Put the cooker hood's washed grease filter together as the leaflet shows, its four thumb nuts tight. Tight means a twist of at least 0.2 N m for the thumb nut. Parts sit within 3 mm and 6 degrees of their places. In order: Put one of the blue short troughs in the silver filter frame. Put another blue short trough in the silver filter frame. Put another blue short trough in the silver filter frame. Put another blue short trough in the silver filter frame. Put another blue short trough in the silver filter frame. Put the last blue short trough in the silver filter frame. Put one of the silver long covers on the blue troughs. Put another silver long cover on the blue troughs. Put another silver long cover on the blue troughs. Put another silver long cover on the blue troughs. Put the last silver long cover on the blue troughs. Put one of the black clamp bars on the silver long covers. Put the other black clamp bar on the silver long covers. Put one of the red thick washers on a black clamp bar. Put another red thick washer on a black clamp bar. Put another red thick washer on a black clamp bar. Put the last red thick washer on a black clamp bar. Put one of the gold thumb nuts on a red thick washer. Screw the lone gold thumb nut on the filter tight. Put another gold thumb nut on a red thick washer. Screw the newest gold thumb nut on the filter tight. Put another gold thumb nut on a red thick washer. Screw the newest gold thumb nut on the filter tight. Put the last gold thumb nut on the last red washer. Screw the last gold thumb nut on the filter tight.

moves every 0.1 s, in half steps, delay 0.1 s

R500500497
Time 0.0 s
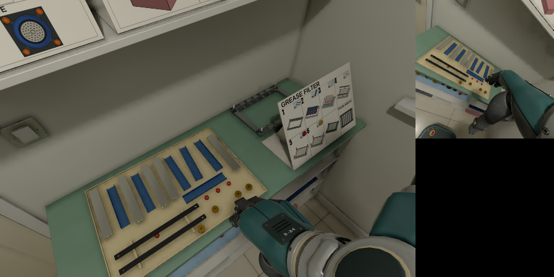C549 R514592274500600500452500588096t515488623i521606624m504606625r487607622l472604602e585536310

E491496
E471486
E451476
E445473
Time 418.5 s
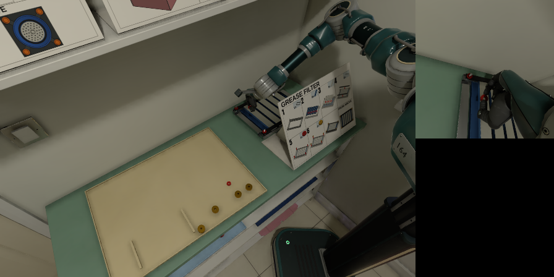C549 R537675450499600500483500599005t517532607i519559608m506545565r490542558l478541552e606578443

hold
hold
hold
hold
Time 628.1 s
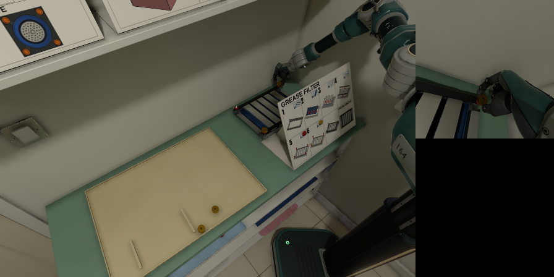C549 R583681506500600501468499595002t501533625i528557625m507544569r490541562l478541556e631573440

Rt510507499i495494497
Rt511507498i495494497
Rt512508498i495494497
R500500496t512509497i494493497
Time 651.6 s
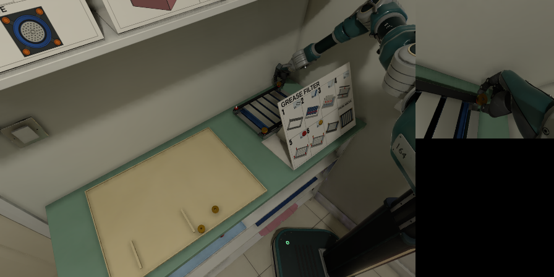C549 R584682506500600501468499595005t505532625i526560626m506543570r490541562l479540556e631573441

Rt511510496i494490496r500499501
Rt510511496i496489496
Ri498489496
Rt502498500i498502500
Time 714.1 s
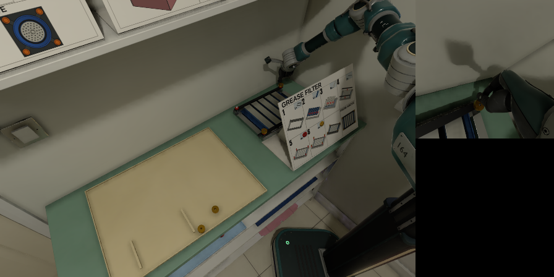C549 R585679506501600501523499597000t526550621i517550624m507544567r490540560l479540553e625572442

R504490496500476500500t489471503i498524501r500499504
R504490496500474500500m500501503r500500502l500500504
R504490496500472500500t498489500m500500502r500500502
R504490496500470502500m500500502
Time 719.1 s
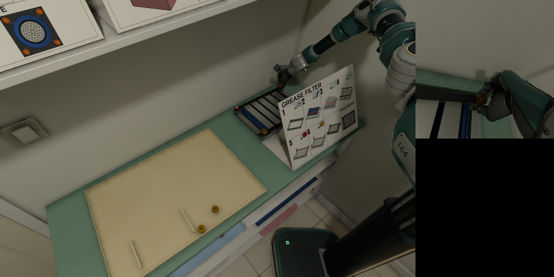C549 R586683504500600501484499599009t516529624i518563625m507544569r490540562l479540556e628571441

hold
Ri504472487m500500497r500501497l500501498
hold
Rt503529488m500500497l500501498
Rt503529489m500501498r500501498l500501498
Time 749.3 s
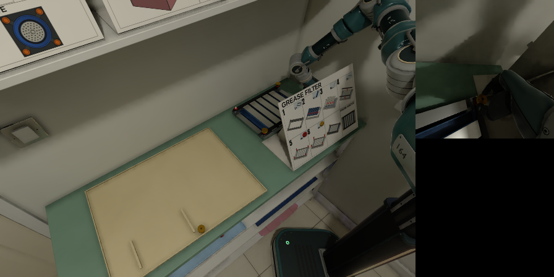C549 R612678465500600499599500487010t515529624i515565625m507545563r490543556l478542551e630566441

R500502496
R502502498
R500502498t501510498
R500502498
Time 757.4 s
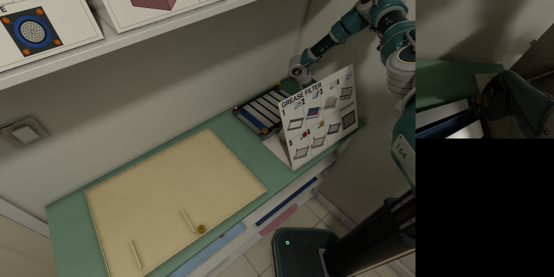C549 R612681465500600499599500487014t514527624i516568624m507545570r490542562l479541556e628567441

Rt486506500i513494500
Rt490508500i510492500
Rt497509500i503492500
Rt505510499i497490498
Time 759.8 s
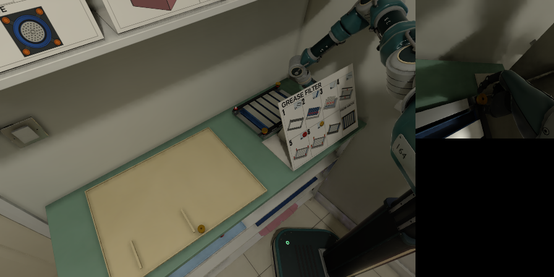C549 R612681465500600499599500487005t499533624i530561625m507545570r490542562l479541556e628567441

Rt510512499i494489497
Rt511508499i495492497
Ri495492497
Rt511508498i494492496
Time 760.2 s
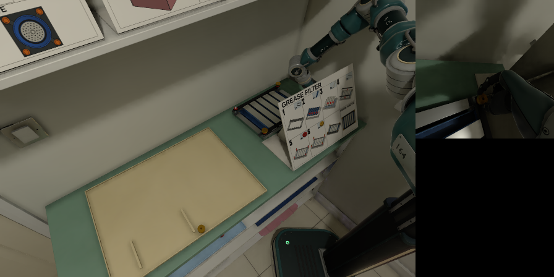C549 R612681465500600499599500487002t502534625i527559625m507545570r490542562l479541556e628567441

Rt511509497i494492496
Rt511510497i494491496
Rt511511496i495490496
Rt510512496i495489496
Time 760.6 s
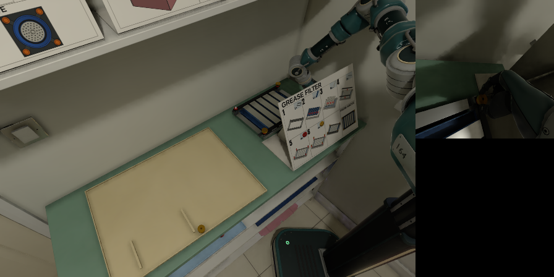C549 R612681465500600499599500487008t508531625i521563625m507545570r490542562l479541556e628567441

Rt509513496
hold
Rt501499500i499501500
Rt500497500i500504500
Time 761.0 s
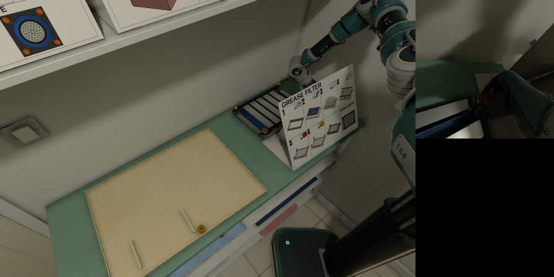C549 R612681464500600499599500487010t515530625i516565625m507545570r490542562l479541556e628567441

Rt498497500i501503500
Rt493499499i506501499
Rt488503500i511497500
Rt487506500i513494500
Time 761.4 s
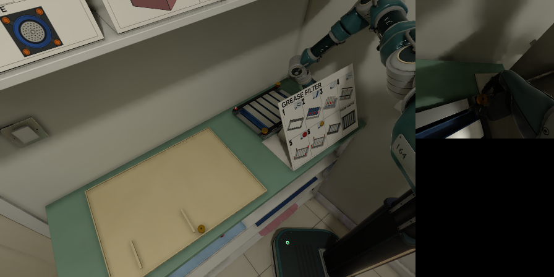C549 R612681465500600499599500487014t510527624i519568625m507545570r490542562l479541556e628567441

Rt491508500i509493500
Rt499509499i502492499
Rt506511499i496490498
Rt509511499i493488497
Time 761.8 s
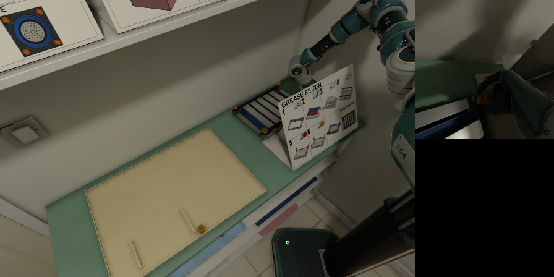C549 R612681465499600499599500487002t500535624i530559624m507545570r490542562l479541556e628567441

Rt510507500i494492498
Rt510507499
Rt511508499i495492497
Rt511508498i495492496
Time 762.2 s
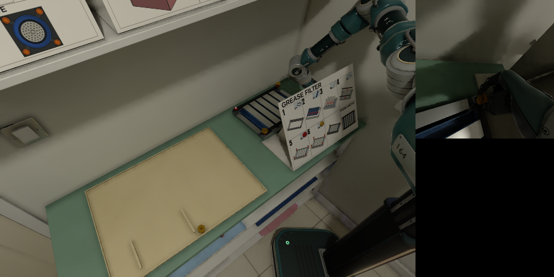C549 R612681465500600499599500487003t503534625i526560626m507545570r490542562l479541556e628567441

Rt512509497i495492496
Rt512510497i495491496
Rt511511496i495490496
Rt510512496i496489496
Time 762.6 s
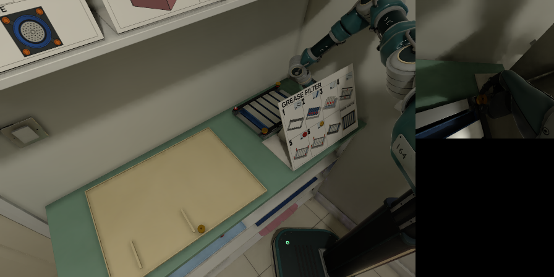C549 R612681465500600499599500487008t509531625i521563625m507545570r490542562l479541556e628567441

Ri497489496
Rt503500499i498500499
Rt501497500i499503500
Rt500497500i500503500
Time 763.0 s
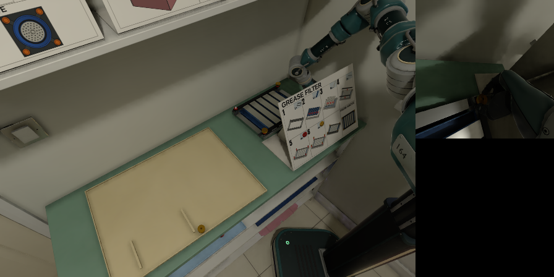C549 R612681465500600499599500487011t514529624i516566625m507545570r490542562l479541556e628567441

Rt496498500i504501500
Rt490501500i509498500
Rt487505500i513495500
Rt488507500i511493500
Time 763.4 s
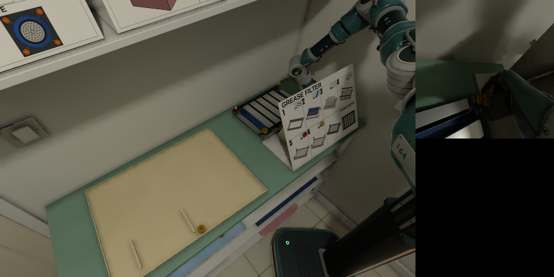C549 R612681465500600499599500487013t507527624i522567625m507545570r490542562l479541556e628567441

Rt496508499i505492499
Rt504510499i498491498
Rt509512499i494489497
Rt510508500
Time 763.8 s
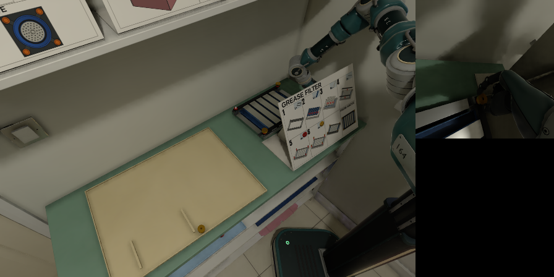C549 R612681465499600499599500487001t501535624i529559625m507545570r490542562l479541556e628567441

Rt510507499i495492497
Ri495492497
Rt511508498i494492497
Rt511508498i494492497
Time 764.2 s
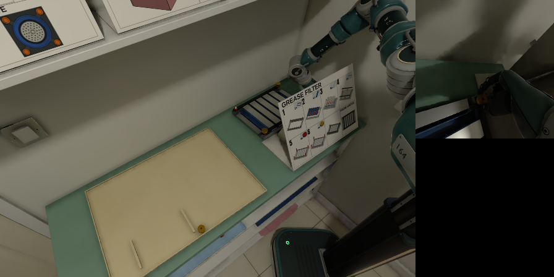C549 R612681465500600499599500487003t503534624i526560625m507545570r490542562l479541556e628567441

Rt512509497i494491496
Rt512510497i494491496
Rt511512496
Rt510513496i497489496
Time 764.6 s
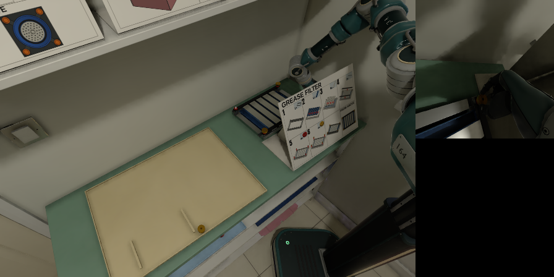C549 R612681465500600499599500487009t510530625i519564625m507545570r490542562l479541556e628567441

Rt504501499i497499499
Rt502498500i498501500
Rt501497500i500503500
R500500498t498498500i502502500
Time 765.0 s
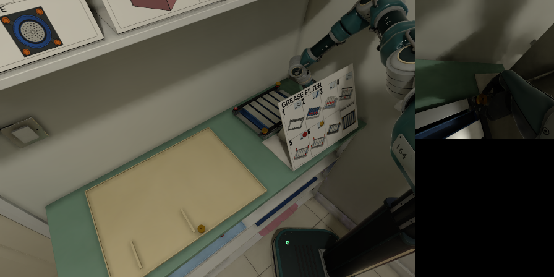C549 R612681465500600499599500487012t514528624i515567625m507545570r490542562l479541556e628567441

Rt493500500i508500500
Rt488504500i512496500
Rt487507500i513493500
Rt492508499i507492499
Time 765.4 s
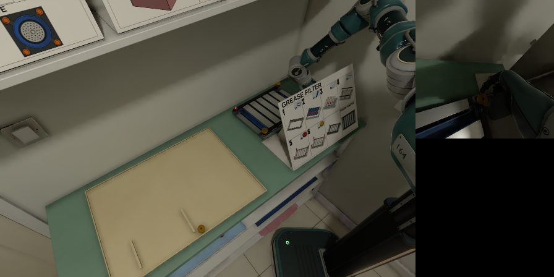C549 R612681465500600499599500487011t505529625i525566625m507545570r490542562l479541556e628567441

Rt500509499i500491498
Rt507511499i495489497
Rt510511499i494489497
Rt511508500i495492498
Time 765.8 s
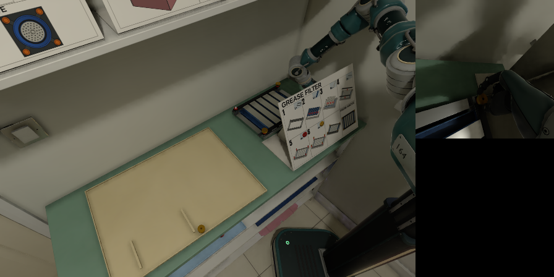C549 R612681465500600499599500487001t501535624i529559625m507545570r490542562l479541556e628567441

Rt511508499i495492497
Ri495492497
Rt511508498i494492497
Rt512509497i494491496
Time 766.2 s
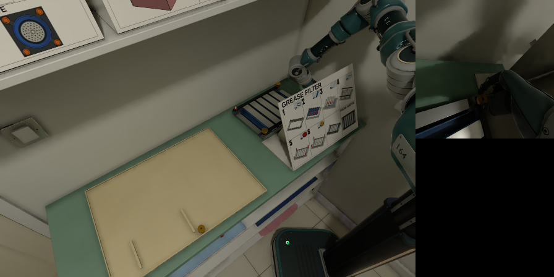C549 R612681465500600499599500487004t503534625i526561625m507545570r490542562l479541556e628567441

Rt513510497i494491496
Ri495490496
Rt511512496i496489496
hold
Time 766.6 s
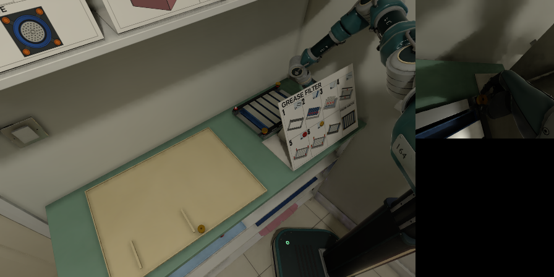C549 R612681465500600499599500487009t510530625i519565625m507545570r490542562l479541556e628567441

Rt504500499i498500499
Rt502497499i499503499
Rt500497500i500503500
Rt495499500i505501500
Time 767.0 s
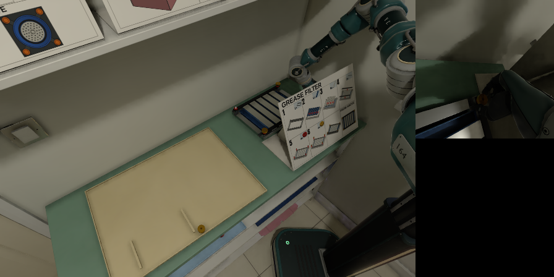C549 R612681465500600499599500487013t514527624i516568625m507545570r490542562l479541556e628567441

Rt489503500i510497500
Rt487507500i513494500
Rt490508500i510492500
Rt497508500i503492499
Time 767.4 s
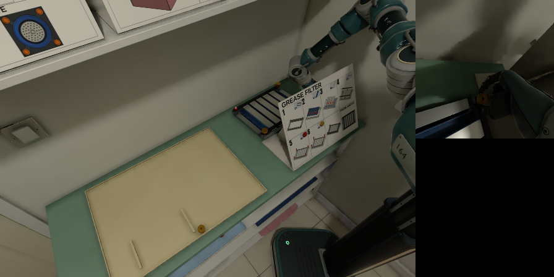C549 R612681465500600499599500487009t502530624i528564625m507545570r490542562l479541556e628567441

Rt505510499i497490498
Rt509511499i494489497
Rt510508499i494491497
Rt510508499
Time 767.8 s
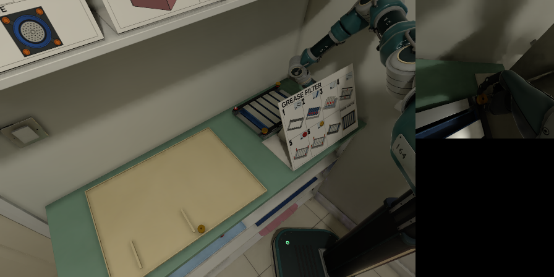C549 R612681465500600499599500487002t501535625i528559625m507545570r490542562l479541556e628567441

Rt511508499i495492497
Rt511509498i494492497
Rt512509497i494492496
Rt512510497i494491496
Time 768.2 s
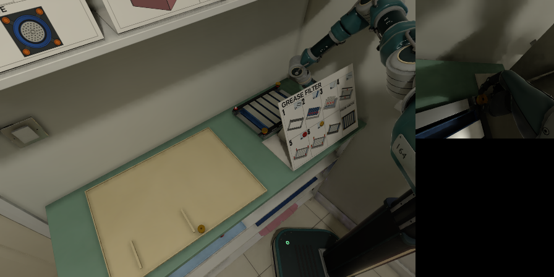C549 R612681465500600499599500487006t504532625i524562626m507545570r490542562l479541556e628567441

Rt512511497i495490496
Rt510513496i495489496
hold
Rt502502499i497499500
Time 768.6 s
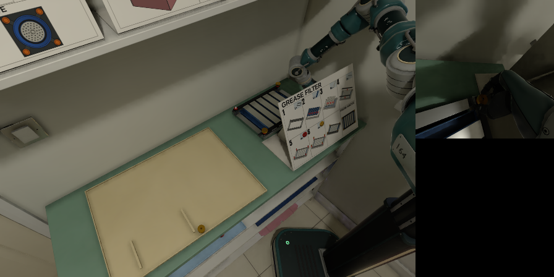C549 R612681465500600499599500487010t513529625i517565625m507545570r490542562l479541556e628567441

Rt500499499i499502500
Rt500497499i500503499
Rt497499499i503502499
Rt491501500i508499500
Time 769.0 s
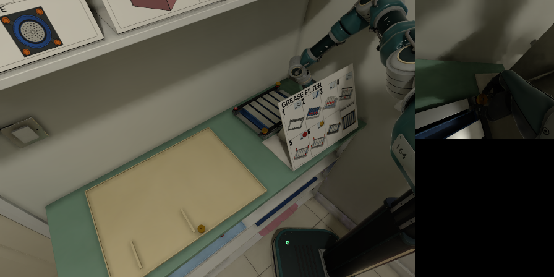C549 R612681465500600499599500487014t514527624i515568625m507545570r490542562l479541556e628567441

Rt487505500i513495500
Rt487507500i512493500
Rt494508500i506492500
Rt502510500i499491499
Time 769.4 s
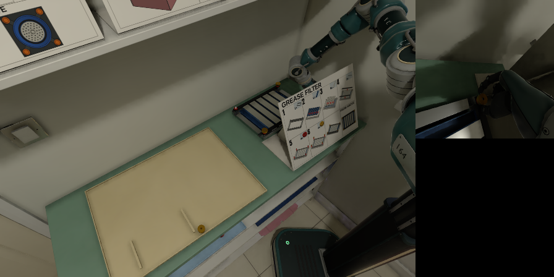C549 R612681465500600499599500487007t500532624i529563625m507545570r490542562l479541556e628567441

Rt508511499i494489497
Rt510512499i494489497
Rt511508499i495492497
Ri495492497
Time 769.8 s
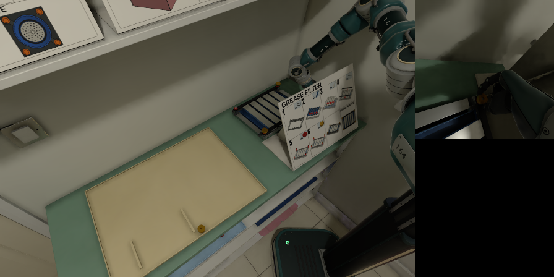C549 R612681465500600499599500487001t500535625i527559625m507545570r490542562l479541556e628567441

Rt512508498
Rt511509497i494492496
Rt512509497i494492496
Rt512510497i494491496
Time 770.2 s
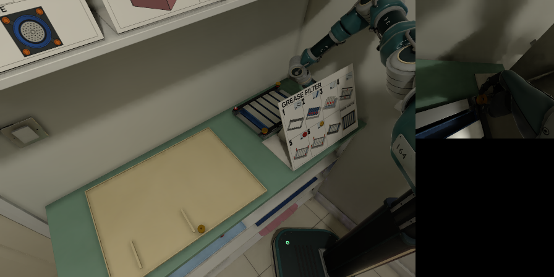C549 R612681465500600499599500487006t506532625i524562625m507545570r490542562l479541556e628567441

Ri495490496
Rt509512496
Rt507513496
Rt502499500i499501500
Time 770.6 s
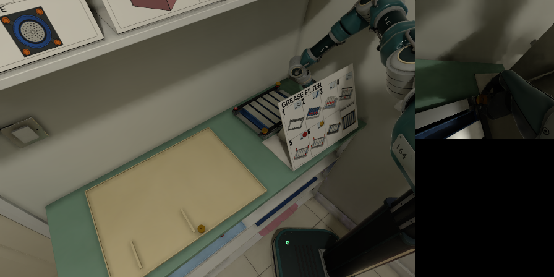C549 R612681465500600499599500487009t513530625i516564625m507545570r490542562l479541556e628567441

Rt500496500i499504500
Rt499497500i501503500
Rt494499499i506501499
R500500496t488503500i511497500
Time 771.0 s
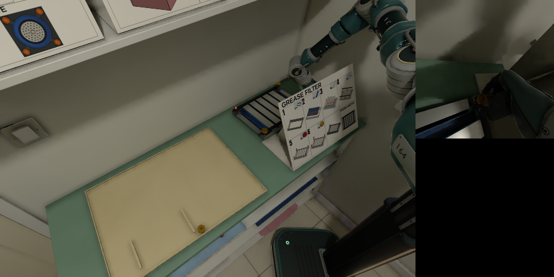C549 R612681465500600499599500487014t514527625i516568625m507545570r490542562l479541556e628567441

Rt487506500i513494500
Rt491508500i509493500
R500498498t499509499i502492499
Rt506511499i496490498
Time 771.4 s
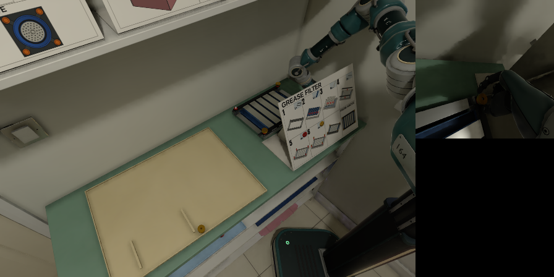C549 R612681465500600499599500487005t500533625i530561625m507545570r490542562l479541556e627567441

Rt509511499i493489497
Rt510507500i494492498
Rt510507499
Rt511507499i496492497
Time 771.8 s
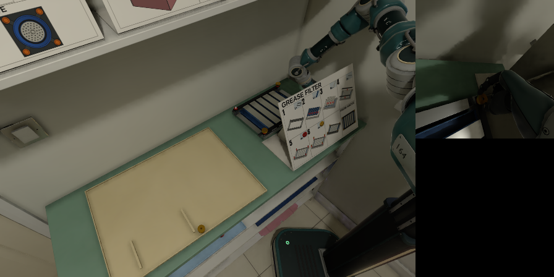C549 R612681465500600499599500487002t502535625i526560625m507545570r490542562l479541556e627567441

Rt511508498i495492496
Rt511509497i494491496
Rt512510497i494491496
Ri495490496
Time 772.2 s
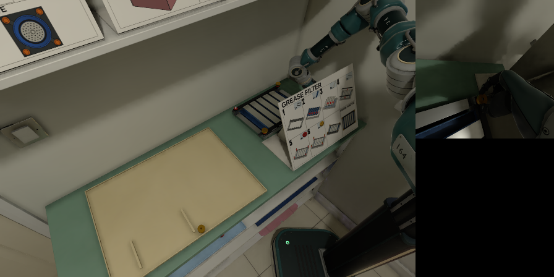C549 R612681465500600499599500487007t507532625i522563625m507545570r490542562l479541556e628567441

Rt510512496i496489496
Rt509512496
Rt504500499i498500499
Rt501497500i499503500
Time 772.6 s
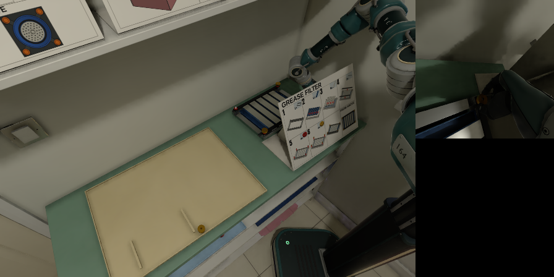C549 R612681465500600499599500487010t514530625i516565625m507545570r490542562l479541556e627567441

Rt500497500i500503500
Rt496498500i504501500
Rt490501500i509498500
Rt487505500i513494500
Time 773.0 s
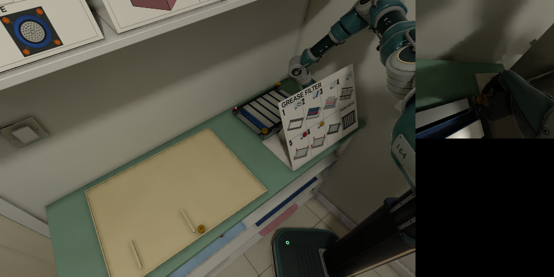C549 R612681465500600499599500487014t512527625i518568625m507545570r490542562l479541556e627567441

Rt488507500i511493500
Rt496508499i505492499
Rt504510499i498491498
Rt509512498i494489497
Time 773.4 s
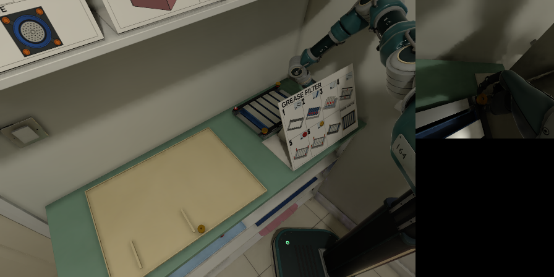C549 R612681465500600499599500487003t500535624i530560625m507545570r490542562l479541556e627567441

Rt510508500
Rt510507499i495492497
Rt510507499i495492497
Rt511508498i495492497
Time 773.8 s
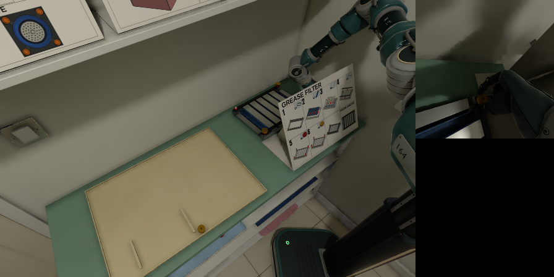C549 R612681465500600499599500487002t503535625i527560625m507545570r490542562l479541556e627567441

Rt511508498i494492497
Rt512509497i494491496
Rt512510497i494490496
Rt511511496i495489496
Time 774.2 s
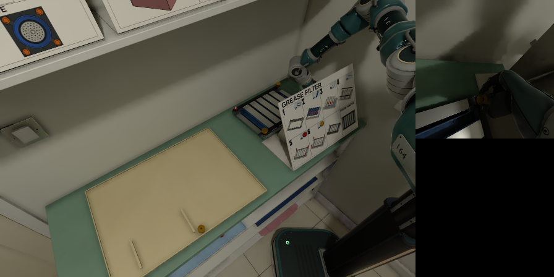C549 R612681465500600499599500487008t507531625i521563625m507545570r490542562l479541556e628567441

Rt510512496
Rt504501499i497499499
Rt502499499i498502499
Rt501497500i499503500
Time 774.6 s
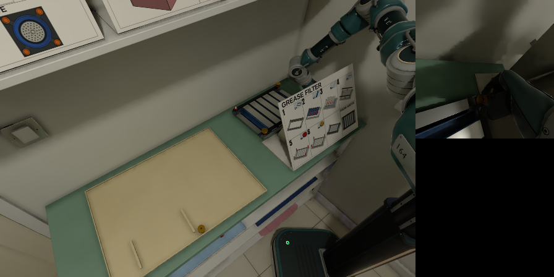C549 R612681465500600499599500487011t514529624i516566625m507545570r490542562l479541556e627567441

Rt498498500i502502500
Rt493500500i508499500
Rt487504500i512496500
Rt487507500i513493500
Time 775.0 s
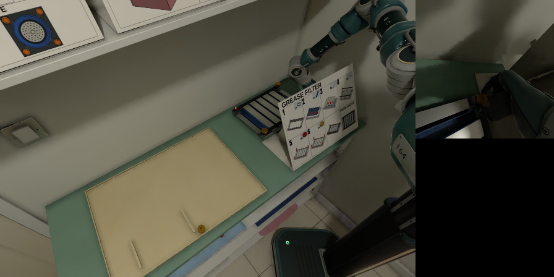C549 R612681465500600499599500487014t510527624i520568625m507545570r490542562l479541556e627567441

Rt492508500i507492499
Rt500509500i500491499
Rt508511499i495489497
Rt510511499i494489497
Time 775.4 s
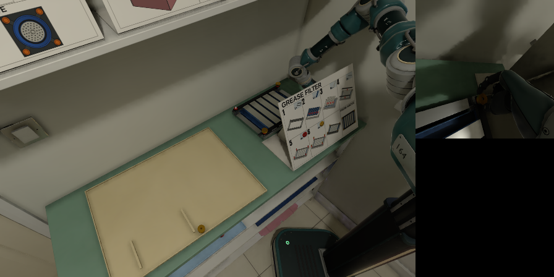C549 R612681465500600499599500487001t500535625i529560625m507545570r490542562l479541556e627567441

Rt511507499i495491497
R500500498i495492497
Rt510507498i494492496
Rt511508498i494492496
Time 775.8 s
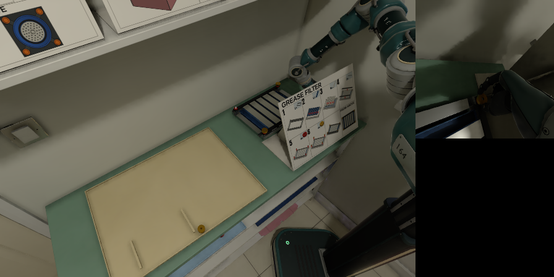C549 R612681465500600499599500487003t502534625i527560625m507545570r490542562l479541556e627567441

Rt512509497i494491496
Rt512510497i494491496
Rt512511497
Rt511512497i496489497
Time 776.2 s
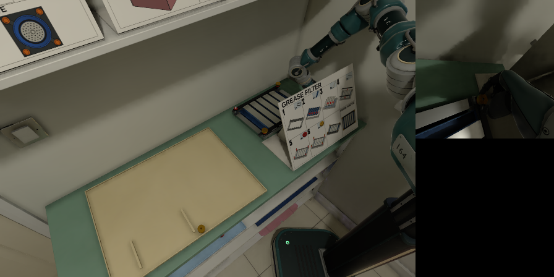C549 R612681465500600499599500487009t508531624i520564625m507545570r490542562l479541556e627567441

hold
Rt504500500i497500500
Rt502497499i499502499
Ri501502499
